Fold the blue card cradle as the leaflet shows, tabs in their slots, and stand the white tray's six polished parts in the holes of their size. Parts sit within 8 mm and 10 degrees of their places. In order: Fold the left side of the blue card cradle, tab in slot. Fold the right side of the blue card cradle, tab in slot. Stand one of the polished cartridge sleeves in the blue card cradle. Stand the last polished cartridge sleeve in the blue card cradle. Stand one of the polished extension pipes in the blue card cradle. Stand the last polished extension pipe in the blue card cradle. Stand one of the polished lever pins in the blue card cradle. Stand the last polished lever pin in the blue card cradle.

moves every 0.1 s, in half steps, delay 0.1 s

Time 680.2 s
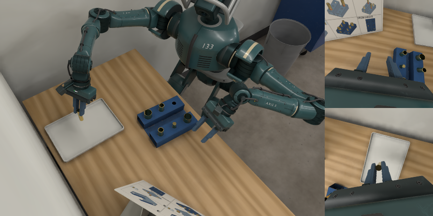C554 R430734410486594468408499538015e435695502 L538731384443574464447500585046e642709402

R606502537502468498500
R608502537502468498500
R605502535502468498500e495492519
R606504537502468498500
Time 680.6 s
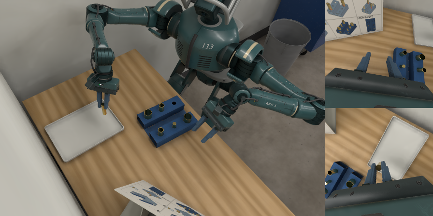C554 R453734418494594467401500516015e433694508 L538731384443574464447500585046e642709402

R606504537500468498500
R606504537500468500500
R606502537500468500500
R606500537502468498500e508490487
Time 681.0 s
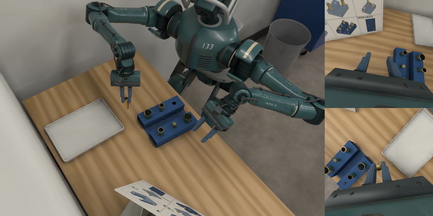C554 R475735426502594466400499492015e433694508 L538731384443574464447500585046e642709402

R605500535502468498500e511486482
R606502537500468500500e514490473
R606502537500468500500e517488469
R606502537502468498500
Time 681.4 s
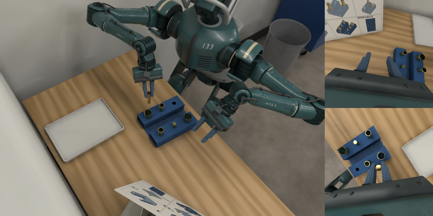C554 R497735435510594468405499469015e436691503 L538731384443574464447500585046e642709402

R604502537502468498500
R599508536500470500500
R578532529500476500500
R552554520500484498500e515514469
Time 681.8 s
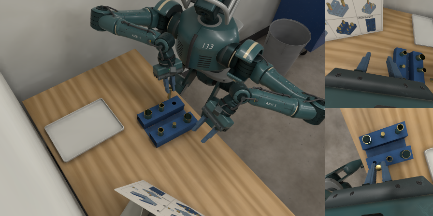C554 R518738442517594471414500449015e442690493 L538731384443574464447500585046e641709402

R524558508
R507546503500498500500
R500524502
R500508500
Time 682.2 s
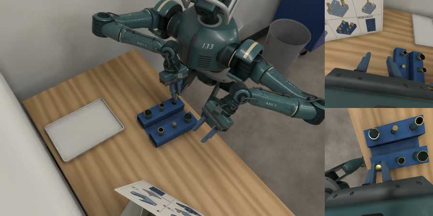C554 R521748444518594472416500446015e442694491 L538731384443574464447500585046e642709402

hold
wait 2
R498500498
R495500497
R495502497
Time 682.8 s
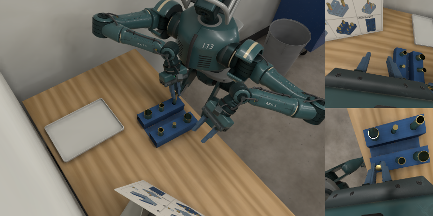C554 R520748443518594471415500447015e442694491 L538731384443574464447500585046e642709402

R498504500
R500504500
R500504500
R500508500
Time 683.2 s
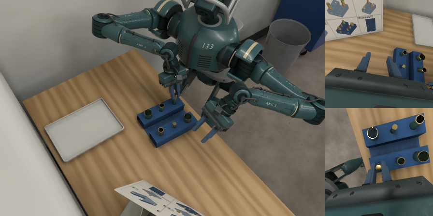C554 R520749443518594471415500447015e442695491 L538731384443574464447500585046e642709402

R500510500
R500512500
R500512500
R500510502
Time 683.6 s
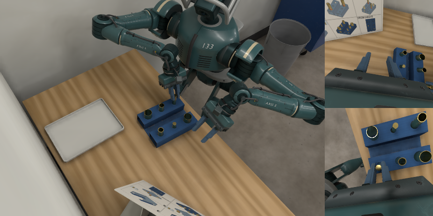C554 R520751443518594471415500447015e442696490 L538731384443574464447500585046e642709402

R500510502
R500510500
R500510500
R500510500
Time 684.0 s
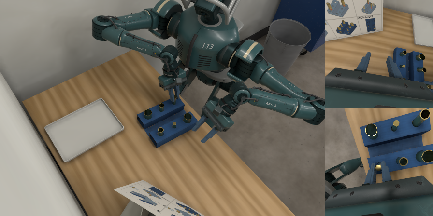C554 R520753443518594471415500447015e441697490 L538731384443574464447500585046e642709402

R500512500
R500512500
R500510500
R500510500
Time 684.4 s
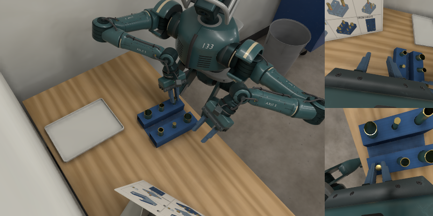C554 R520756443518594471415500447015e441699490 L538731384443574464447500585046e642709402

R500510500
R500510500
R500510502
hold
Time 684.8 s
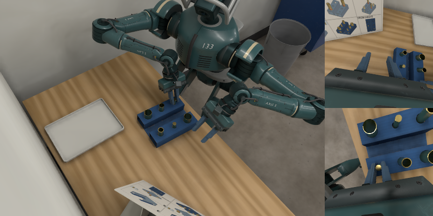C554 R520758443518594471415500447015e441700489 L538731384443574464447500585046e642709402

R500502500
hold
hold
R500500500500500500513
hold
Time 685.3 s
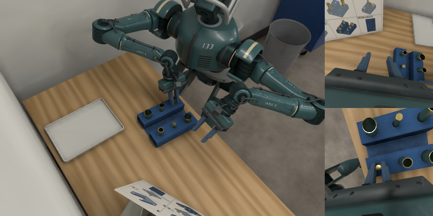C554 R520759443518594471415500447015e441700489 L538731384443574464447500585046e642709402

hold
hold
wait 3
R500496500
R500492500
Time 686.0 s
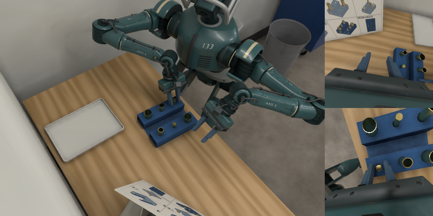C554 R520759443518594471415500447028e441700489 L538731384443574464447500585046e642709402

R500484500500502500500
R498474500
R496454499500504500500
R491436495498508498500e499460518
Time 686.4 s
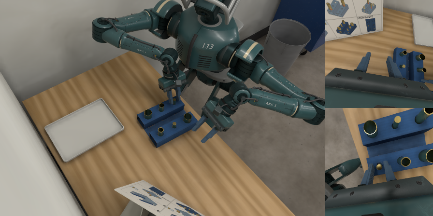C554 R520754443518594471415500448028e441697490 L538731384443574464447500585046e642709402

R475440494496516499500
R454454492494526499500
R441464488494532499500
R435468487494532499500
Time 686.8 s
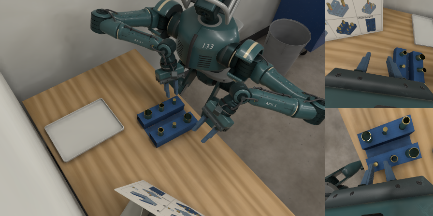C554 R513742442514593466408499461028e438691498 L538731384443574464447500585046e642709402

R433468487494532499500
R433468487494534499500
R433468487492534501500
R437470486492532501500
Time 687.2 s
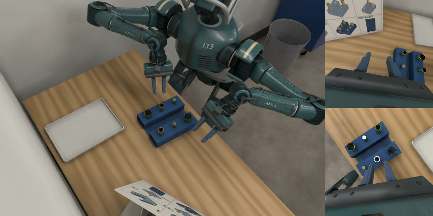C554 R499736439505591459401499484028e435690507 L538731384443574464447500585046e642709402

R448476491496526501500
R462482492496518499500
R479492495498510500500
hold
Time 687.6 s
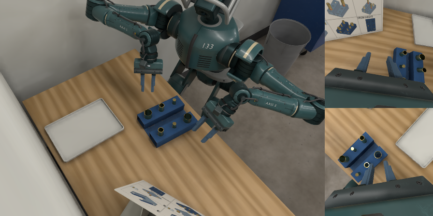C554 R489731436498589455400499501028e433689511 L538731384443574464447500585046e642709402

R500500500
hold
hold
hold
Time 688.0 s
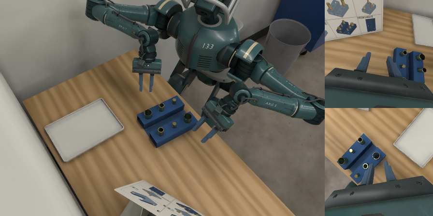C554 R488731436498590455400498502028e434689511 L538731384443574464447500585046e642709402

hold
hold
hold
hold
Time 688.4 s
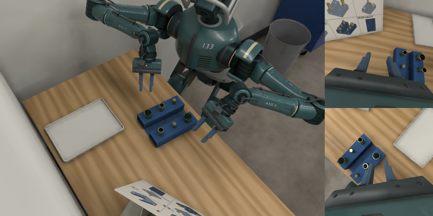C554 R488731436498590455400498502028e434689511 L538731384443574464447500585046e642709402

hold
hold
hold
hold
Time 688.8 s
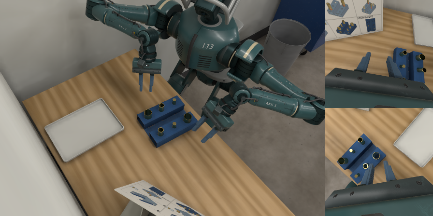C554 R488731436498590455400498502028e434689511 L538731384443574464447500585046e642709402

done
